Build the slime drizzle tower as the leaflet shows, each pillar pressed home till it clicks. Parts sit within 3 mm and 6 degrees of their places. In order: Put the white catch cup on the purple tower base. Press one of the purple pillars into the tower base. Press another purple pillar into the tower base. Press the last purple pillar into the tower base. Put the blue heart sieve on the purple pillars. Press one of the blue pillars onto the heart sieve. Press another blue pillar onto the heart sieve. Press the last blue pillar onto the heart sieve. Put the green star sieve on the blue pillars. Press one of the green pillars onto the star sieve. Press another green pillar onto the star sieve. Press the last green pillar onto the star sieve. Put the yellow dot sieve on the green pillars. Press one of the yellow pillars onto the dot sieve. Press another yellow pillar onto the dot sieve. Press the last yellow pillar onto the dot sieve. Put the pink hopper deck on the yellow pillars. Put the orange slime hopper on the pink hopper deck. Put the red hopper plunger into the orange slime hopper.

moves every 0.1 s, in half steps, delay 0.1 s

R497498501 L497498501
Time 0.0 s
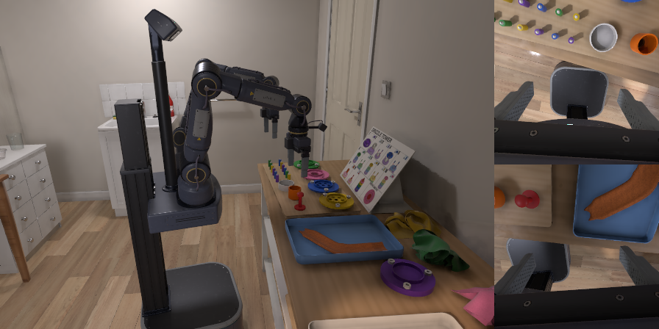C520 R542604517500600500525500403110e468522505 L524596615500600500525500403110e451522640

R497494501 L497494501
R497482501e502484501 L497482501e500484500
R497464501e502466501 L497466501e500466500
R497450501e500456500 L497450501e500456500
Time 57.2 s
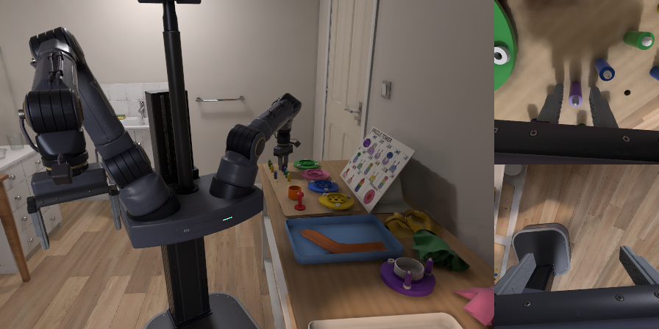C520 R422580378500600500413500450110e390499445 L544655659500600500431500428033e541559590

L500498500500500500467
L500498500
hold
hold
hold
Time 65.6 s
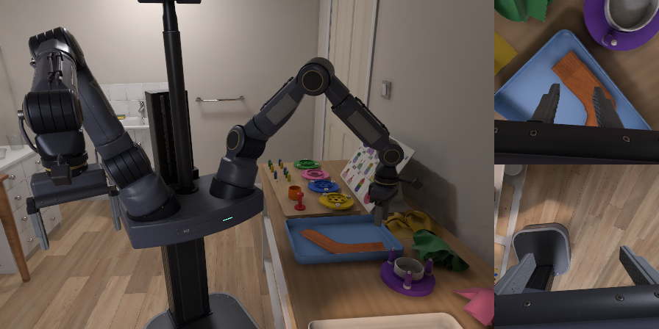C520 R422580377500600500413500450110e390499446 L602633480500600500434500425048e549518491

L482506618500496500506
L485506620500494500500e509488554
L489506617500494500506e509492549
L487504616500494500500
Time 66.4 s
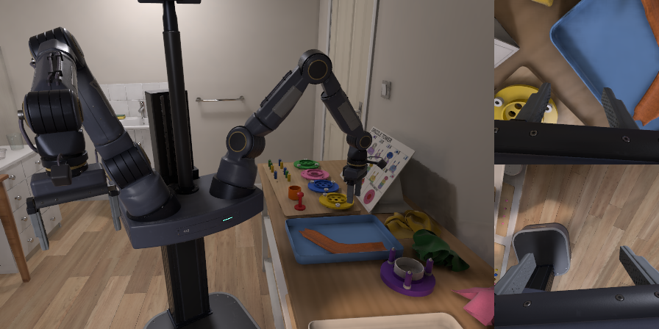C520 R422580377500600500413500450110e390499445 L596636529500600500439500421072e552514515

L481504620500494500506
L483504616500496500500
L482504618502496501507
L480506617500494500500
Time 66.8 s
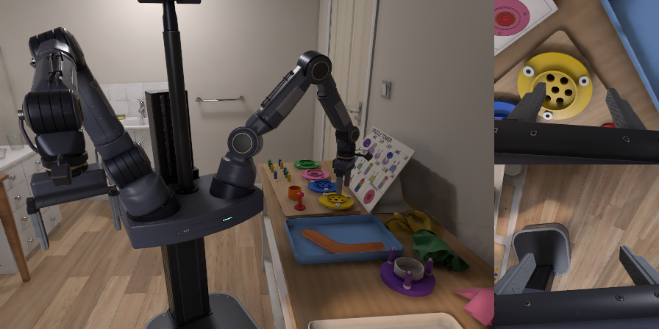C520 R422580377500600500413500450110e390499445 L592637554500600500442500419085e555516527

L482506614500494500506
L484504613501494498500
L485504615501494498506e517530546
L483508619
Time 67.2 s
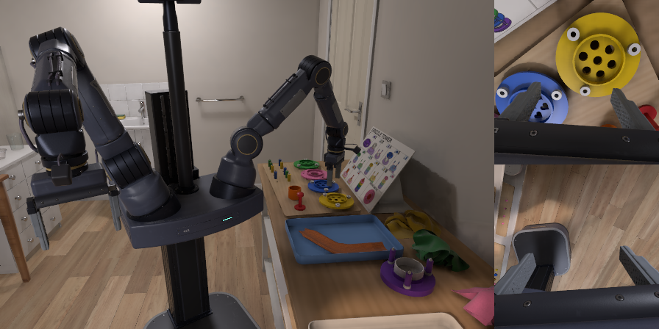C520 R422580377500600500413500450110e390499445 L589639578500600500446500416097e558521538

L483510616500496500503
L485516593500496500500
L489520568
L494514535503498499500
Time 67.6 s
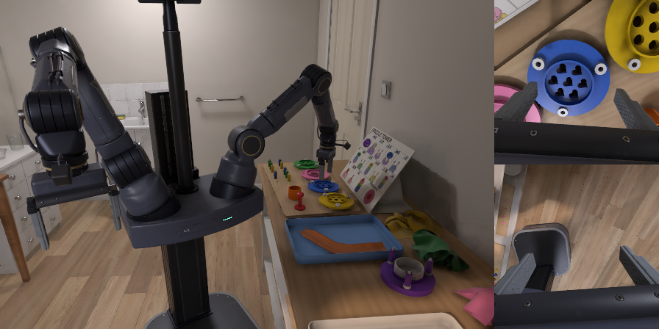C520 R422580378500600500413500450110e390499445 L587642598500600499447499415100e561529548

hold
hold
L498498499500500500500
hold
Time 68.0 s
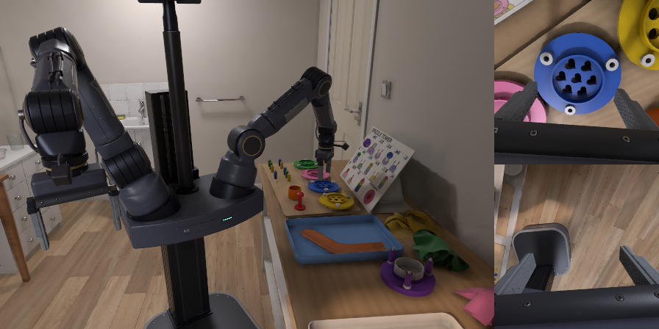C520 R422580377500600500413500450110e390499445 L586643599500600500448500415100e561530549

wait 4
L498498499
hold
hold
hold
L496526500
L496550500
L496558500
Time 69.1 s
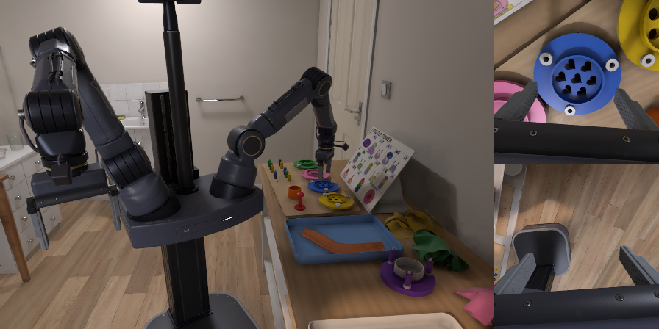C520 R422580377500600500413500450110e390499445 L586647599500600500448500415100e562533550

L498550499
L496530498
hold
hold
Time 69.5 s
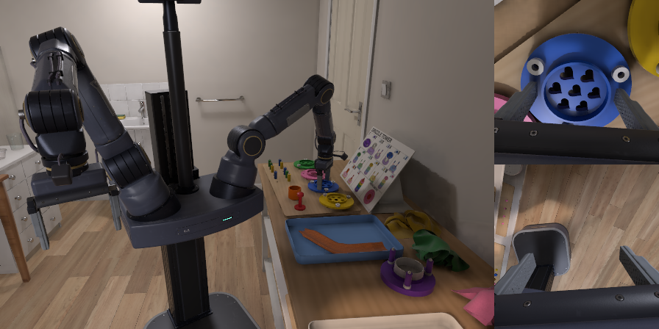C520 R422580377500600500413500450110e390499445 L586655599500600500448500415100e564537552

L498502499500502500460
L498502499500502500460
L498502499500500500460
L498502499500500500500
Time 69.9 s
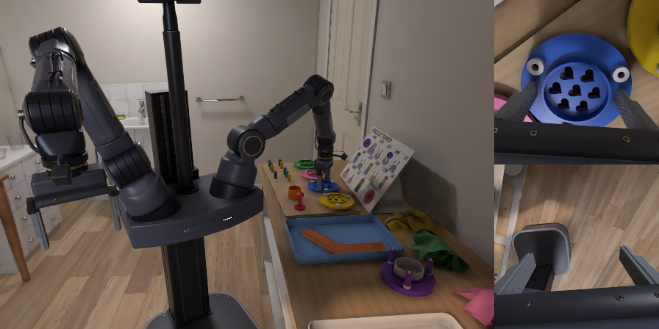C520 R422580377500600500413500450110e390499445 L586655599500600500448500415098e564537553

L498502499500500500460
L498502499500500500460
L498496499500500500490
L498470499500500500490
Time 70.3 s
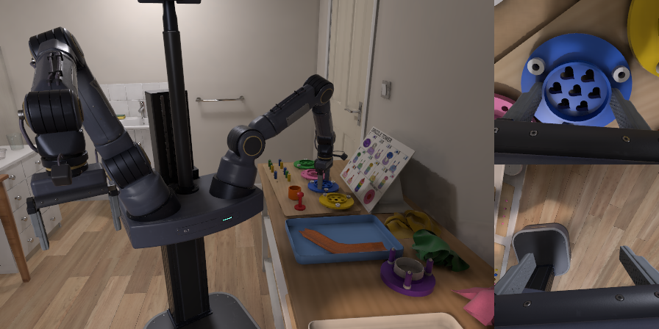C520 R422580377500600500413500450110e390499445 L586655599500600500448500415085e564537552

L500438500500500500490
L499406502
L499390502
L498400499
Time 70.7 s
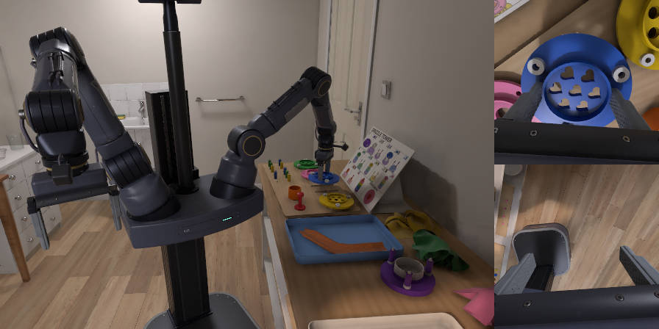C520 R422580377500600500413500450110e390499445 L586638599500600500448500415085e559527548

L498418499
L497454501
L497482501
hold
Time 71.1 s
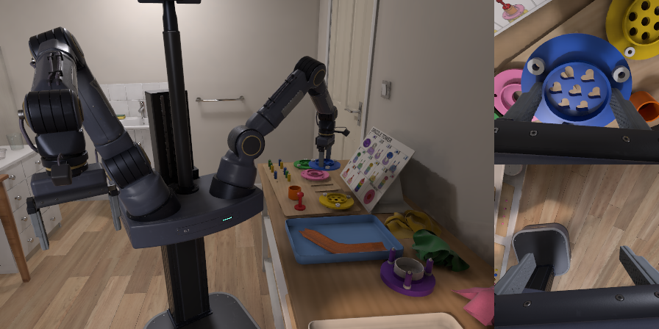C520 R422580377500600500413500450110e390499445 L586627599500600500448500415085e554521546

hold
L504500469500504500500
L510504436500506500500
L512506408500508500500e494476454
L516506396500508500500
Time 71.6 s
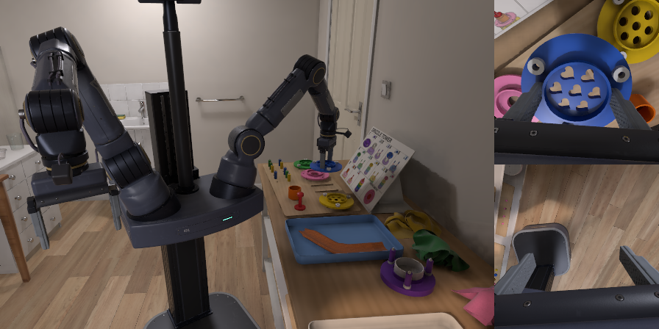C520 R422580378500600500413500450110e390499445 L587628590500600500445500416085e553517540

L518508388500510500500
L518508388498510499500
L518506386498510499500
L518502386500508500500
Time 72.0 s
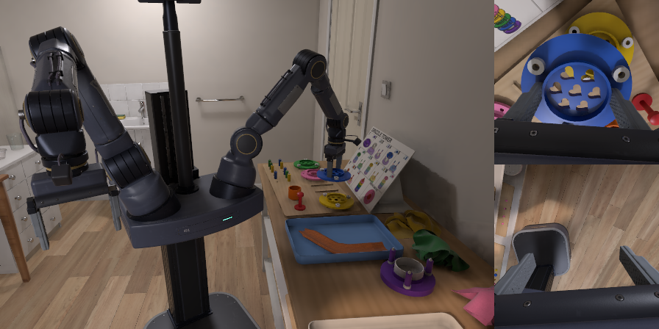C520 R422580377500600500413500450110e390499445 L591630567500600500440500420085e551513531

L517500390500508500500
L518502388497510501500
L518506393497510501500
L517510390500510500500
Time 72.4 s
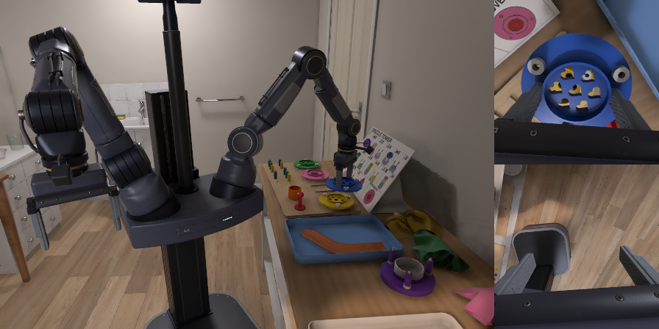C520 R422580377500600500413500450110e390499445 L595631543500600500434500425085e550512523

L517510390500510500500
L518508388500510500500
L517504390498510499500
L516502387498510499500e502512441
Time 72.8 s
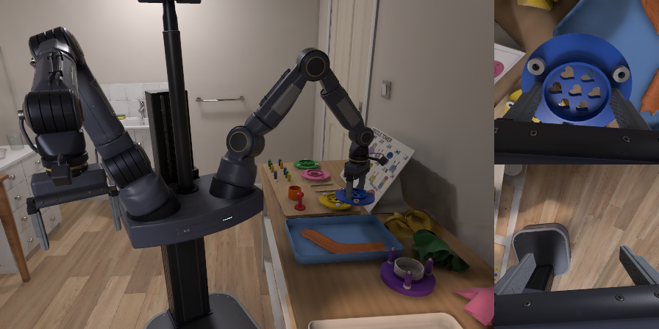C520 R422580377500600500413500450110e390499445 L599633519499600500429500429085e551513513

L516502387500508500500e502516436
L518502386500508500500
L519504389498510499500
L520504387498510499500
